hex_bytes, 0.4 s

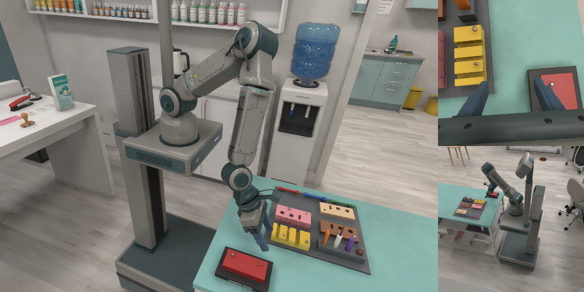R 171 590 488, 47 87 -17, -34 0 -94, 68. Base. Camera 666, 2 50 86, 100 -5 0

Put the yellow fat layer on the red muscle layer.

9E84D497481E7767DA642800800800
